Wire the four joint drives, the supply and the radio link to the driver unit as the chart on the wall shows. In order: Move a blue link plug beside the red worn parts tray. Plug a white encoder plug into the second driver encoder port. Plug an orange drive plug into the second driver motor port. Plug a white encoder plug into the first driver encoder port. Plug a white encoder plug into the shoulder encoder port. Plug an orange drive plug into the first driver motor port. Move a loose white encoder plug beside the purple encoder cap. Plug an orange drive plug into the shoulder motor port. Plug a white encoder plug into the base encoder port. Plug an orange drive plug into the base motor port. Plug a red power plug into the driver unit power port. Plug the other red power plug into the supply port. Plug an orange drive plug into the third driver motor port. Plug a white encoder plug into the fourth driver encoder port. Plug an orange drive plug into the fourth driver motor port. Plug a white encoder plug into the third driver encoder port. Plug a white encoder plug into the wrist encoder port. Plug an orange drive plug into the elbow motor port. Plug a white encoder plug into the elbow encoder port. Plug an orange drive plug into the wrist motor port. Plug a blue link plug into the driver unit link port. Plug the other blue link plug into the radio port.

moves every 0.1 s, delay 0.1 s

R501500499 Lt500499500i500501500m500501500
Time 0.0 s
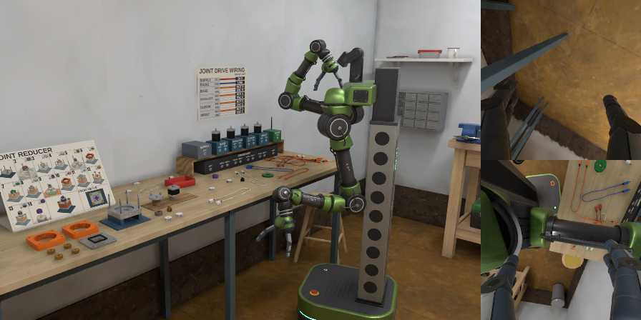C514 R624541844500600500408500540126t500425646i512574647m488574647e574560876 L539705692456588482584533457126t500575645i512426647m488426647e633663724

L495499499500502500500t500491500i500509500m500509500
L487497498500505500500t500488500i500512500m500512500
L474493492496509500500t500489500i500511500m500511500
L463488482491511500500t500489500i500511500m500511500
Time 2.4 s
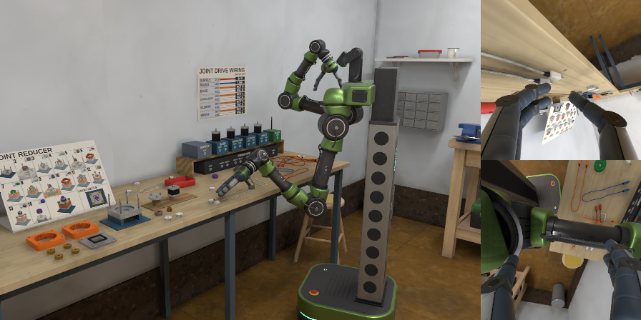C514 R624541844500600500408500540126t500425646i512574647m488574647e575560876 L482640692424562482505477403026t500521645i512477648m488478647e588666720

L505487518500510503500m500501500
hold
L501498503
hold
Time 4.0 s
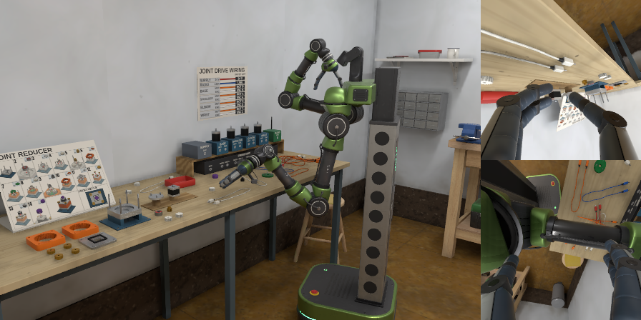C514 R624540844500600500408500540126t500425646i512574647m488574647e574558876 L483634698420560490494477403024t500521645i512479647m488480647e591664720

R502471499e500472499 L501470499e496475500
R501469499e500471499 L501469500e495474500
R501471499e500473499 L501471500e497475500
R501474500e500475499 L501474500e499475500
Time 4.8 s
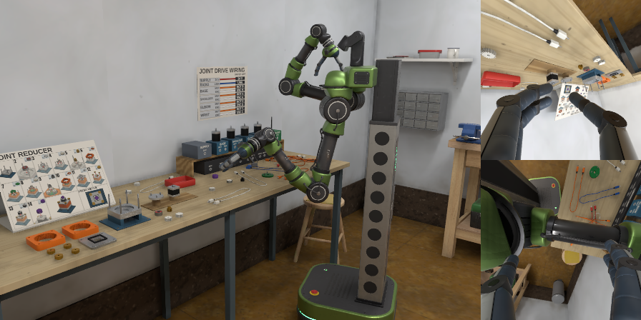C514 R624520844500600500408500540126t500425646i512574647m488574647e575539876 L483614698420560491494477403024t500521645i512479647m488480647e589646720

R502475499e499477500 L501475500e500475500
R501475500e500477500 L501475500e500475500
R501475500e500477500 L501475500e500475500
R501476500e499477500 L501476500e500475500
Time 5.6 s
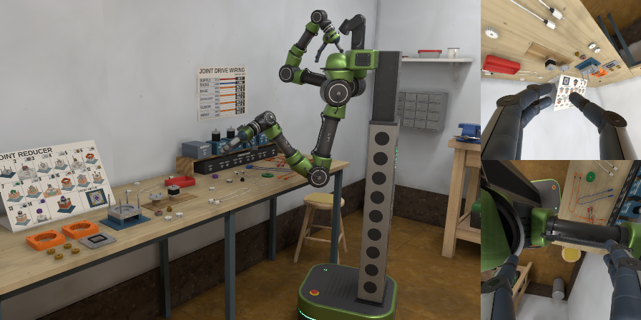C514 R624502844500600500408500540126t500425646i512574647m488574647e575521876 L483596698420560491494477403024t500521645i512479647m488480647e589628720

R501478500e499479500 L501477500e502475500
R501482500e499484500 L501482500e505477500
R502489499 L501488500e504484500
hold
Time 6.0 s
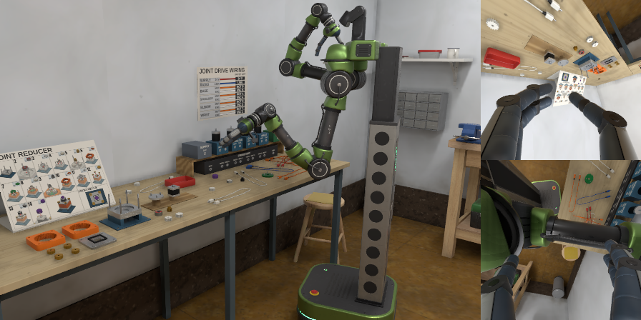C514 R624494844500600500408500540126t500425646i512574647m488574647e575513876 L483588698420560491494477403024t500521645i512479647m488480647e590619720

R501498500
hold
hold
hold
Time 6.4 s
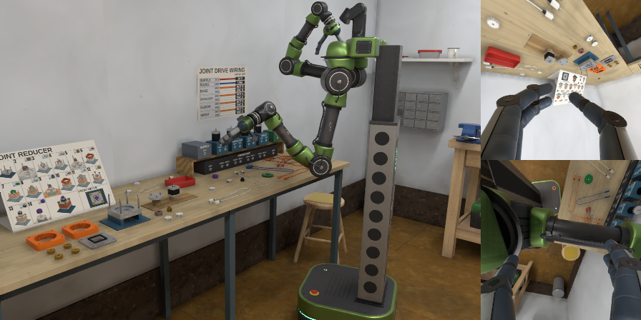C514 R624492844500600500408500540126t500425646i512574647m488574647e574512876 L483587698420560490494477403024t500521645i512479647m488480647e591617720

R502499499
B498501500
B488504500
B474509500
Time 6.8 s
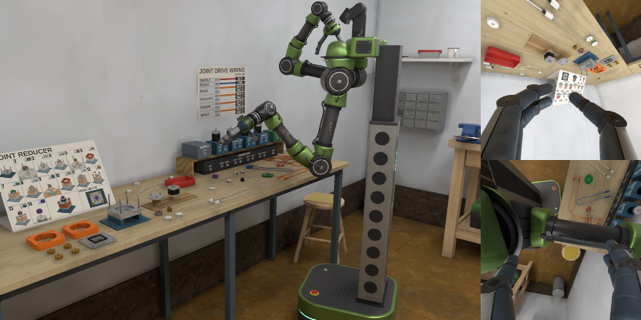C514 R624492844500600500408500540126t500425646i512574647m488574647e575511876 L484587698420560490494477403024t500521645i512479647m488480647e591617719

B461514501
B452518501
B448519500
B450518500
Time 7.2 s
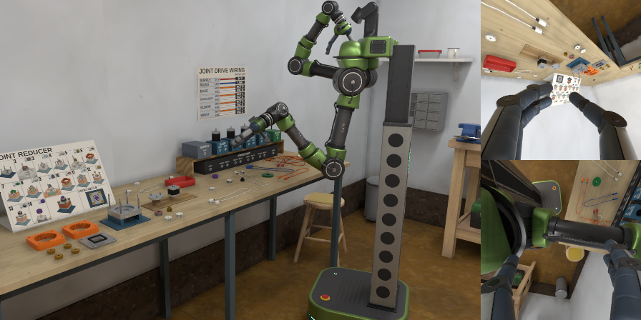C514 R639492830500600500408500540126t500425646i512574647m488574647e587511865 L498586684420559490495477403024t500521645i512479647m488480647e603617708

B457516501
B469511501
B484506500
B496497496
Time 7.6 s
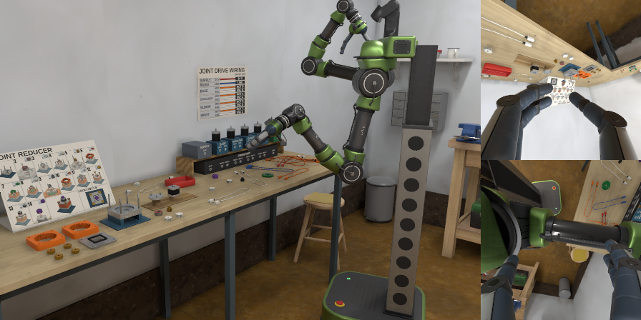C514 R652492816500600500408500540126t500425646i512574647m488574647e600512850 L511587671420559491495477403024t500521645i512480647m488480647e617617694

B499485487
B496472475
B491460464
B489450455
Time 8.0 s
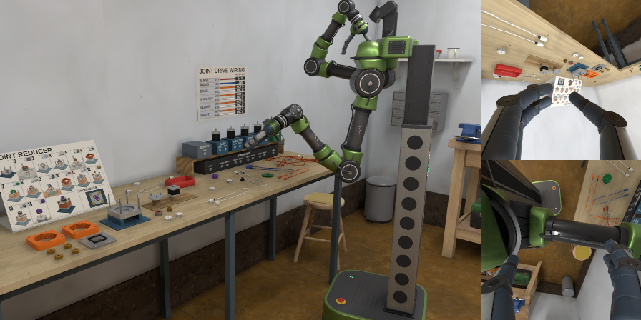C514 R657492825501600500410501545126t500425646i512574647m488574647e610512858 L510588687420560495489477403024t500521645i512480647m488480647e620617701

B487444449
B486442447
B487443448
B489448452
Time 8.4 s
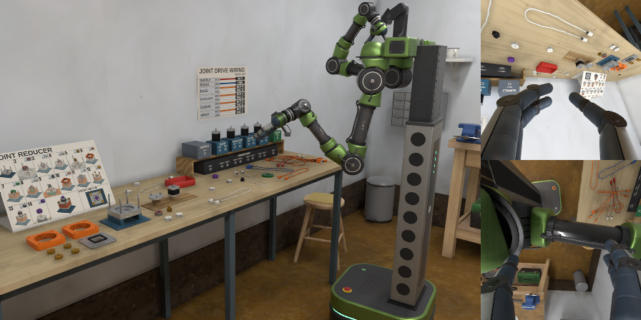C514 R690492847500600500418500558126t500425646i512574647m488574647e643511885 L523586733420559507475477406024t500521645i512480647m488480647e630617728

B491456460
B493467470
B496480481
B500493492
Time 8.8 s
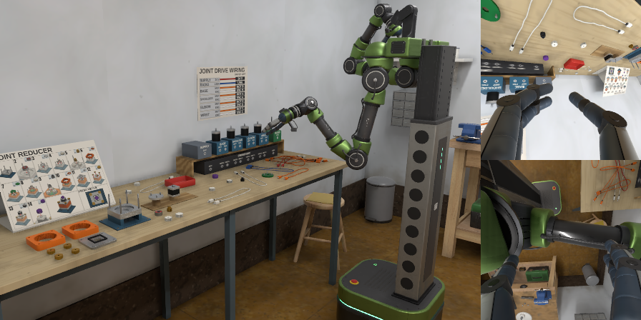C514 R712493859500600499425500566126t500425646i512574647m488574647e673511903 L533586762421559515465477409024t500521645i512480647m488480647e641617749

B510500499
B523501501
B535501501
B541500500
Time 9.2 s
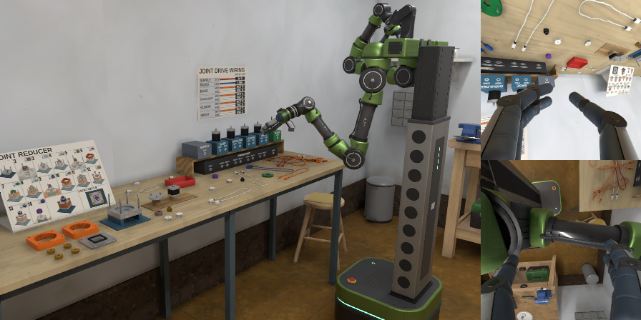C514 R709492861500600501426500567126t500425646i512574647m488574647e672512907 L529587767421559517464478409024t500521645i512480647m488480647e639617754

B541499499
B535499500
B524500500
B510500500
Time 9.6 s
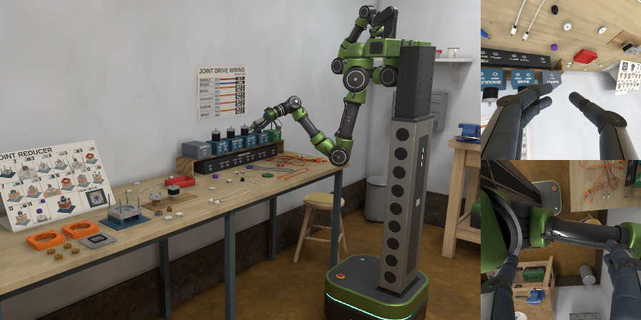C514 R695493876501600499426501567126t500425646i512574647m488574647e661512919 L516587782422560516464477410024t500521645i512480647m488480647e626617766

hold
hold
hold
hold
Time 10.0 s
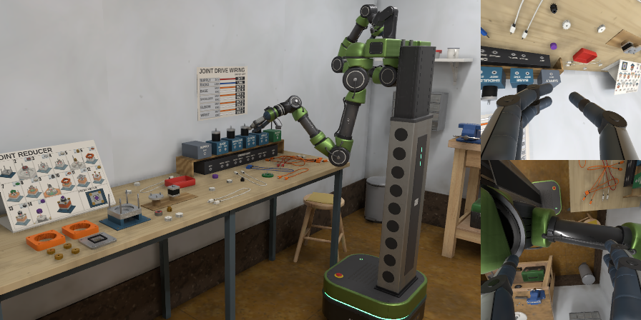C514 R697492873500600500426500567126t500425646i512574647m488574647e659511921 L517586780421559516464477409024t500521645i512480647m488480647e625617767

hold
hold
hold
hold
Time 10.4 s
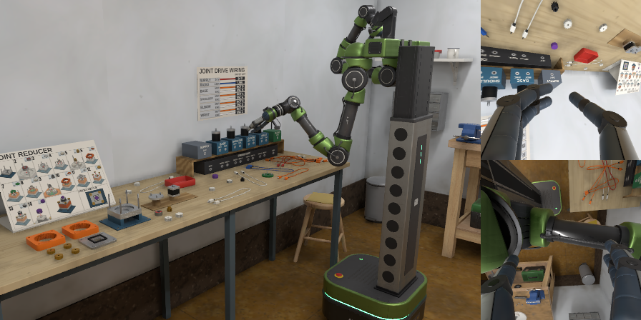C514 R695492876500600500426501567126t500425646i512574647m488574647e659512921 L516587782422560516464477410024t500521645i512480647m488480647e625617768

hold
hold
hold
R498497499496500498500t500504500i500496500m500496500 L507500509
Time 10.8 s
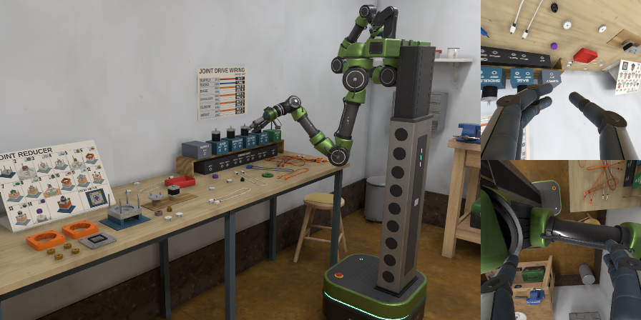C514 R696492875500600500426500567126t500425646i512574647m488574647e659511921 L516587781421560516464477410024t500521645i512480647m488480647e625617768

R497493498491500497500t500512500i500488500m500488500 L515500519500501500500
R496489498486500495500 L523499529497507498500
R495486498482500494500t500511499i500490499m500490499 L526499534493513497500
R493484499480500493500t500511499i500490499m500490499 L528500537491517495500
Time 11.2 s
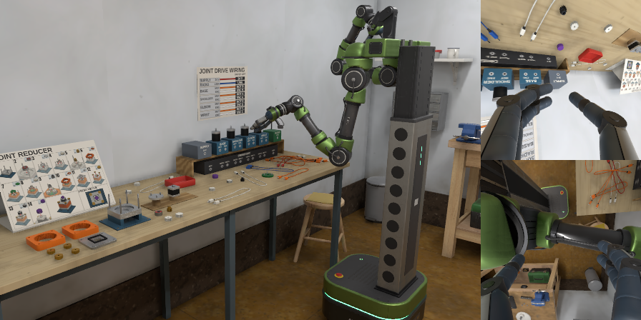C514 R694490874505599488426512566109t500436646i512562647m488562647e659514921 L521587789423561518460475412024t500521645i512480647m488480647e627618768

R490483499479501492500t500511500i500489500m500489500 L527500538490519495500
R489483499479501492500t500512500i500488500m500488500 L527500538490519495500
R489483499479501493500t500513500i500487500m500487500 L527500538490519495500
R488483500479502494500t500512500i500488500m500488500 L528500538491519494500
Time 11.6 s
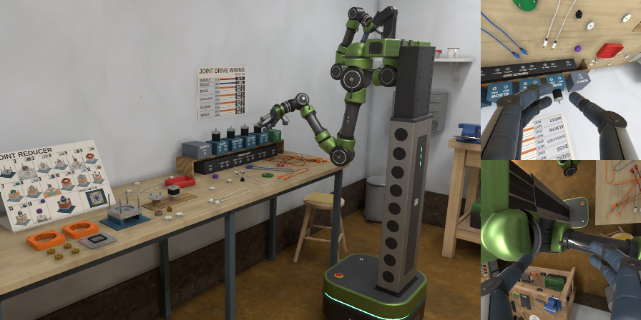C514 R691483874514592462429536560083t500450645i512549647m488549647e659521922 L532587803432568526439468427024t500521645i512480647m488480647e629618769

R488482501479502494500t500512500i500488500m500488500 L528499538491520494500
R487482503479503493500t500512500i500488500m500488500 L527499538490520495500
R486482504479503493500t500512500i500488500m500488500 L527500538490519495500
R485482505479504494500t500512500i500488500m500488500 L527502538491519495500
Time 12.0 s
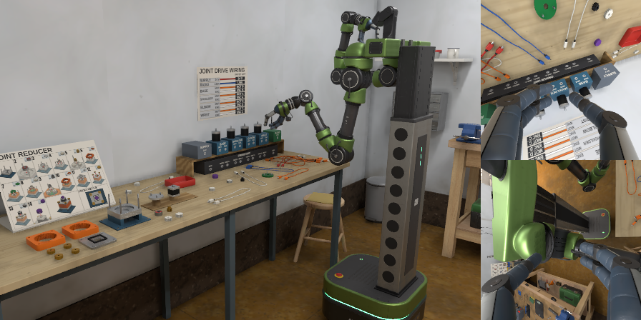C514 R686476874519577439434556550054t500464645i512535647m488535647e660528923 L542587817444576532422464449024t500521645i512480647m488480647e628618771

R484482505479504494500t500512500i500488500m500488500 L527503538491519494500
R484482506479505494500t500504499i500497499m500497499 L527504538491520494500
R483482507479505494500t500518494i500486496m500486496 L527505538490520494500
R482482509479505495500t500502500i500498500m500498500 L527506538490519495500
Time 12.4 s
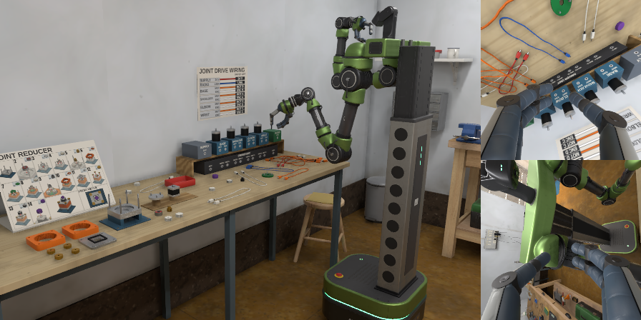C514 R680469876521556420442573536032t500476645i512525646m488525646e661536923 L552589831457584534410465473024t500521645i512480647m488480647e626617776

R480483510479506495500t500515495i500488497m500488497 L527508538490519495500
R479483512479506495500t500495503i500502502m500502502 L527509538491519495500
R479484513479507494500t500508498i500494499m500494499 L526511537491519494500
R479485515479507494500t500493503i500504502m500504502 L526512537491519494500
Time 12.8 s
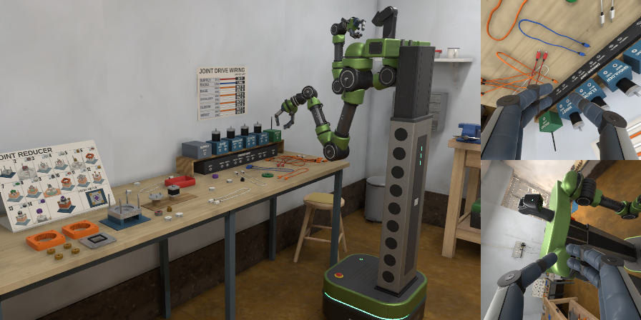C514 R673463880518535408448583521013t500486642i512516644m488516644e662543922 L561592844469590532405468496024t500521645i512480647m488480647e625615783

R478486516479508494500 L526513537491519494500
R477486517480508495500 L526513537491519495500
R476487518480509495500 L526513537490519495500
R476489520480509495500 L526513536490519495500
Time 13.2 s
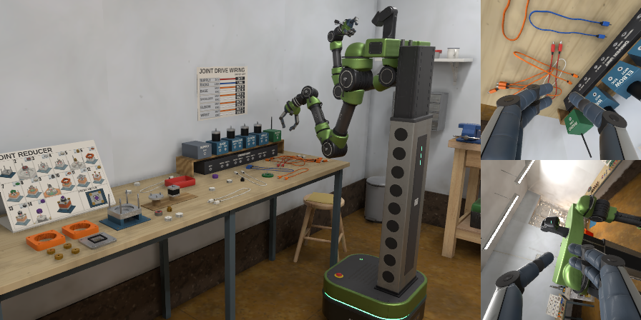C514 R664457887510506401456590501022t500480645i512520646m488520646e664551921 L572597859484595525406477526024t500521645i512480647m488480647e624613790

R476490522480509494500 L526513537491519494500
R475491523480510494500 L526514537491519494500
R475493524481510494500 L526514537491519494500
R475495525481511494500 L526514536491519495500
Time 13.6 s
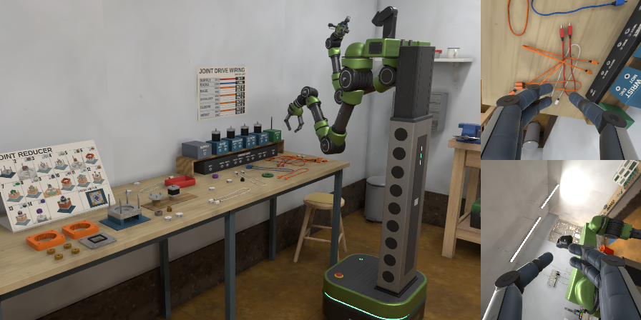C514 R654453896497480402461591483023t500480645i512520646m488520646e666558919 L582603873495599515414488550024t500521645i512480647m488480647e623610798

R475496527481511494500 L525513535491518495500
R476498528481511494500 L523511532494514496500
R476500528482512494500 L518509526496509497500
R477503529482512494500 L512506515
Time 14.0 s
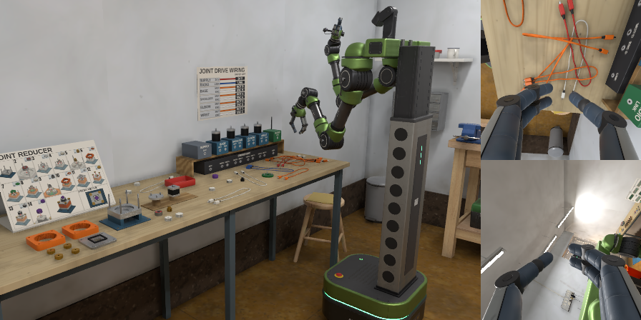C514 R645451907482458411464587466023t500480645i512520646m488520646e669565917 L591608886503600504426499567024t500521645i512480647m488480647e624606807

R477504530482512494500
R478506531482513494500
R479508531483513494500
R480511532483513493500
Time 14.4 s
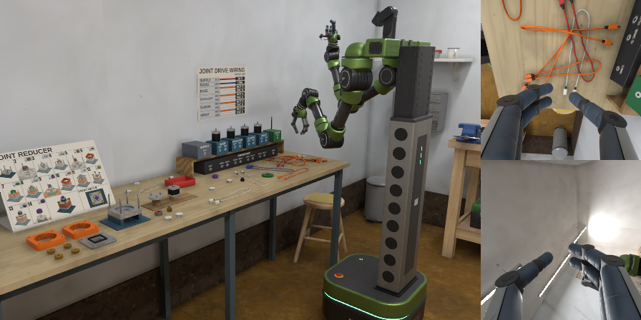C514 R636453919466442426464581453023t500480645i512520646m488520646e671572914 L593609889504600503427501569024t500521645i512480647m488480647e624605809

R481513534483513493500
R483515534483513493500
R484517534483514493500 L500499499
R486519533484514493500
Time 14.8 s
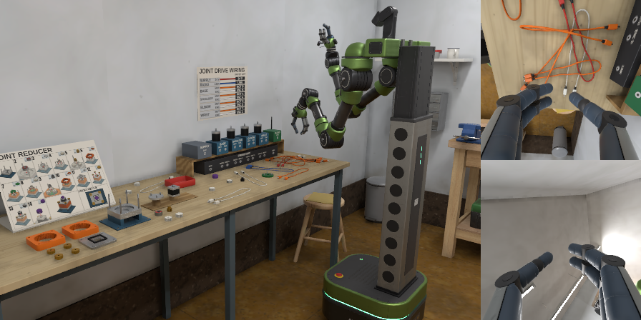C514 R629458933450432447462572442023t500480645i512520646m488520646e674579911 L593609889504600503427500569024t500521645i512480647m488480647e624605809

R487521533484514493500
R489524533484514492500
R491526533484514492500
R494528532484514492500
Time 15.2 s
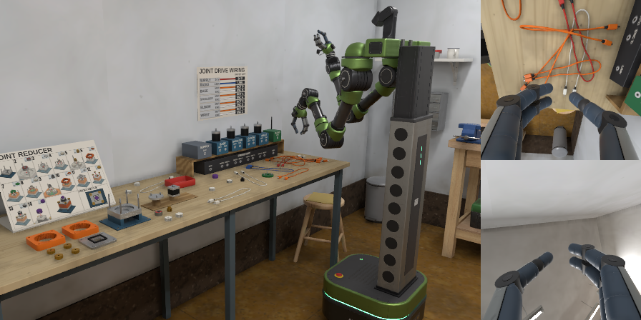C514 R624466947436429471458564435023t500480645i512520646m488520646e677585907 L593609889504600503427500569024t500521645i512480647m488480647e624605809

R495529532484514492500
R498531530485514492500
R500532529485514491500
R502535528485514491500
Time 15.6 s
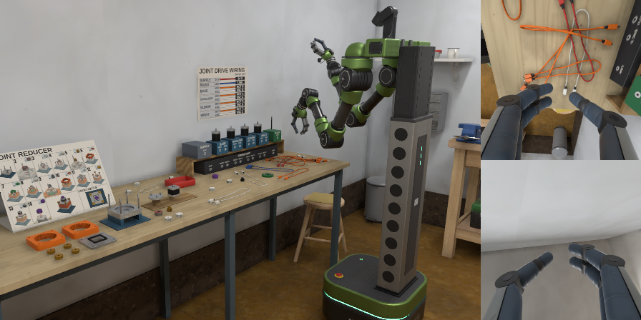C514 R622477960426432497452555432023t500480645i512520646m488520646e681591902 L593609889504600503427500569024t500521645i512480647m488480647e624605809

R505536527484514491500
R508537526484514492500
R510538524485514492500
R511540522485514491500
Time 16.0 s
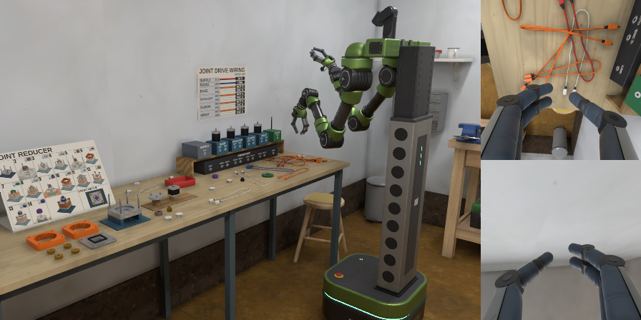C514 R624492971422443523445547431023t500480645i512520646m488520646e684597897 L593609889504600503427500569024t500521645i512480647m488480647e624605809

R513541520485514491500
R516543518485514491500
R518544516485514491500
R520545513484513490500
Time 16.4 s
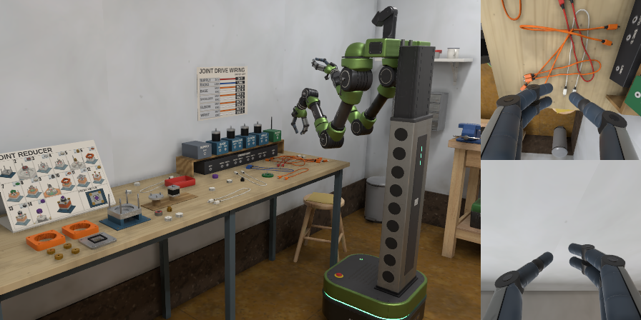C514 R629508980422458547438540433023t500480645i512520646m488520646e688602892 L593609889504600503427500569024t500521645i512480647m488480647e624605809

R522545511484513490500
R524545508484513490500
R525546506484513490500
R527546503484513491500
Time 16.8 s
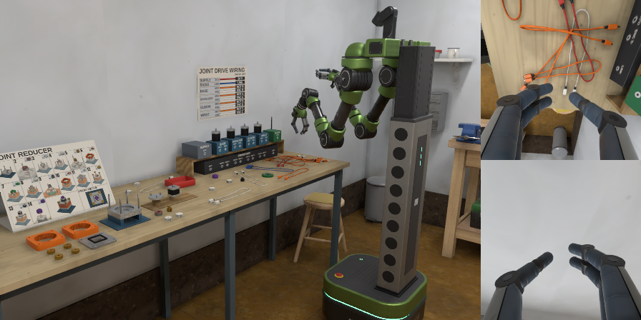C514 R637525984428479566432535436023t500480645i512520646m488520646e692607885 L593609889504600503427500569024t500521645i512480647m488480647e624605809

R529547500484513491500
R531547497484513491500
R532547494484513490500
R533547490484512490500
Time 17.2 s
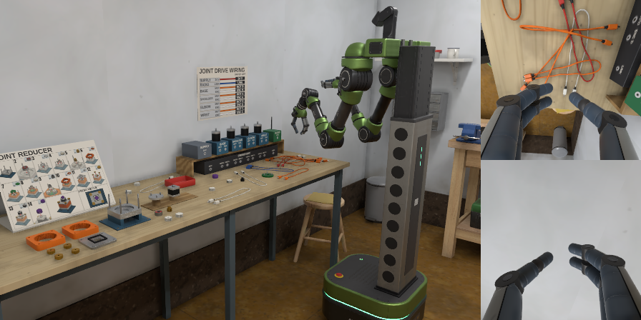C514 R648543985438501579425530441023t500480645i512520646m488520646e696610879 L593609889504600503427500569024t500521645i512480647m488480647e624605809

R534546487483512491500
R535546484483512491500
R535545482483512491500
R536544478483511491500
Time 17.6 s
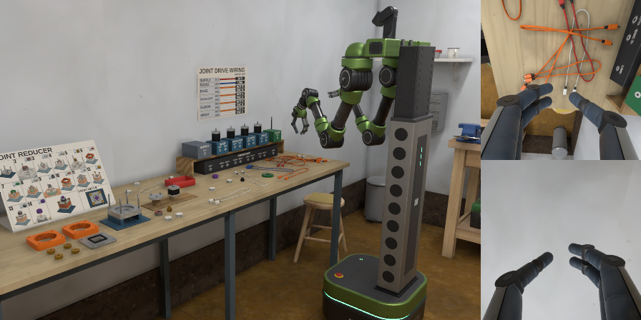C514 R661561981452524584420527446023t500480645i512520646m488520646e700614871 L593609889504600503427500569024t500521645i512480647m488480647e624605809

R536543475482511491500
R536541472482511492500
R534539471483510492500
R529533473485508493500
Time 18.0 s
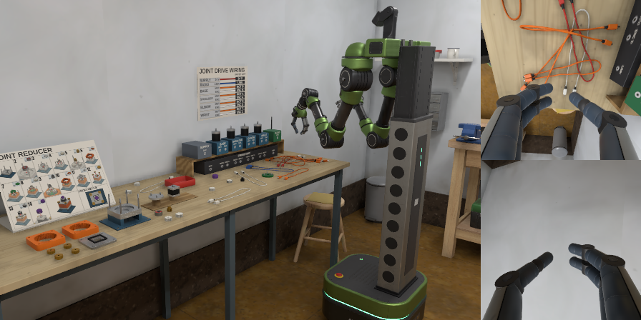C514 R673576973465544583416525451023t500480645i512520646m488520646e704616863 L593609889504600503427500569024t500521645i512480647m488480647e624605809

R523525478488507495500
R514514486493504497500
hold
hold
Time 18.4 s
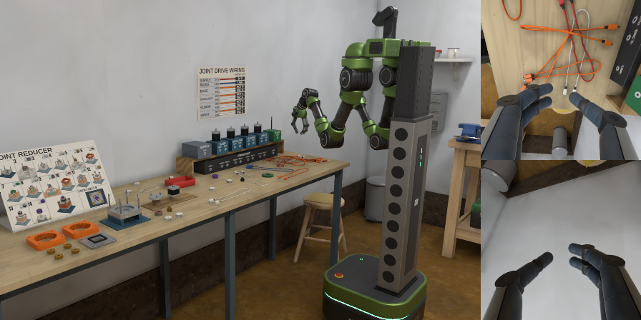C514 R682587965476559577414523455023t500480645i512520646m488520646e707617857 L593609889504600503427500569024t500521645i512480647m488480647e624605809

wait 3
R500498498
R500498497 L500499498
hold
R500498498
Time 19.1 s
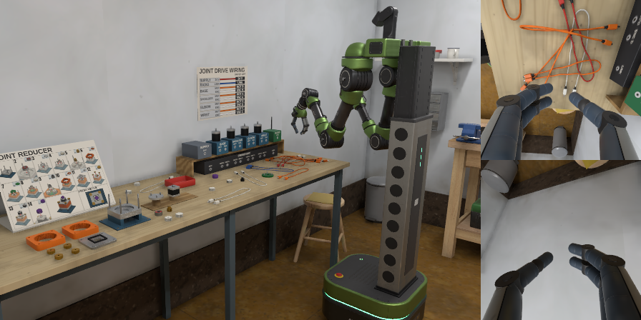C514 R682587965476559577414523455023t500480645i512520646m488520646e707617857 L593609889504600503427500569024t500521645i512480647m488480647e624605809

hold
hold
hold
B500496500
B501485499
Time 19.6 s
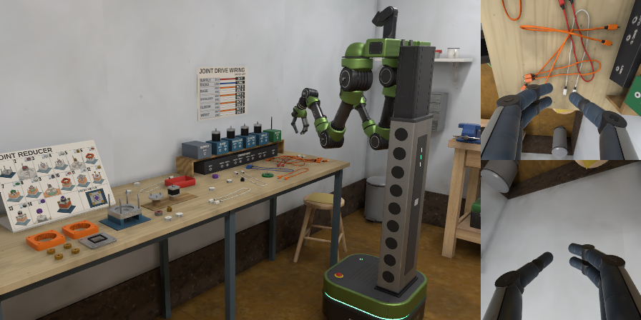C514 R682587965476559577414523455023t500480645i512520646m488520646e707617857 L593609889504600503427500569024t500521645i512480647m488480647e624605809

B502470499
B502459499
B503453498
B503454498
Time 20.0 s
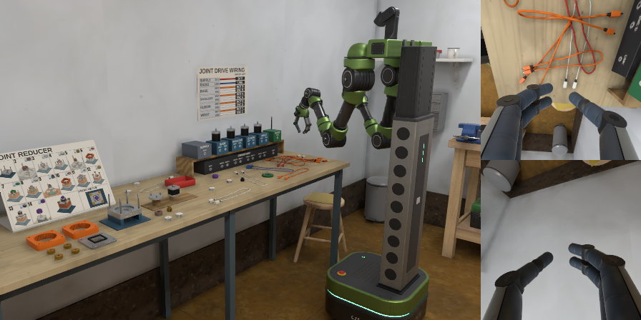C514 R689586972476559577414524455023t500480645i512520646m488520646e714617866 L599609897504600504427500569024t500521645i512480647m488480647e631605818

B502462499
B501477499
L496499493501500500500
hold
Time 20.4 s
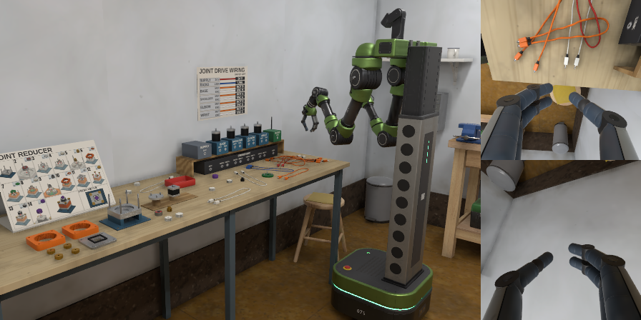C514 R702587988476560577413523455023t500480645i512520646m488520646e725617879 L612609912503600503428501569024t500521645i512480647m488480647e642605831

hold
hold
hold
hold
